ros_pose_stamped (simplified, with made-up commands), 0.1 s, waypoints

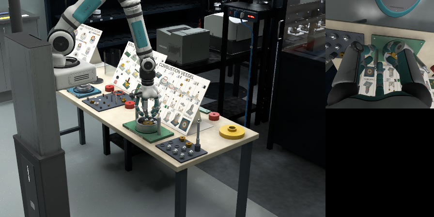R 389 -186 998, 1 0 -100, 75 66 1, 40, tips 0 -28 147, 26 -8 147, 17 22 146, -16 22 146, -26 -8 147. Base. Camera -778 -1733 1855, 58 71 -40, 78 -63 1
pose: {position: {x: 0.3889, y: -0.1859, z: 0.9979}, orientation: {x: 0.412, y: 0.911, z: 0.002, w: 0.004}}
gripper: {position: 0.0398}
thumb: {thumb_x: 0.0000, thumb_y: -0.0281, thumb_z: 0.1468}
index: {index_x: 0.0265, index_y: -0.0084, index_z: 0.1469}
middle: {middle_x: 0.0166, middle_y: 0.0224, middle_z: 0.1463}
ring: {ring_x: -0.0163, ring_y: 0.0224, ring_z: 0.1461}
little: {little_x: -0.0262, little_y: -0.0084, little_z: 0.1468}
base: {forward: 0.0000, left: 0.0000, turn_left: 0.000}

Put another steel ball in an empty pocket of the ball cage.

pose: {position: {x: 0.3862, y: -0.2860, z: 0.9799}, orientation: {x: 0.426, y: 0.905, z: 0.000, w: 0.002}}
gripper: {position: 0.0394}
index: {index_x: 0.0261, index_y: -0.0091, index_z: 0.1461}
middle: {middle_x: 0.0162, middle_y: 0.0221, middle_z: 0.1463}
ring: {ring_x: -0.0163, ring_y: 0.0225, ring_z: 0.1461}
little: {little_x: -0.0261, little_y: -0.0088, little_z: 0.1460}
base: {forward: 0.0003, left: -0.0006, turn_left: 0.001}
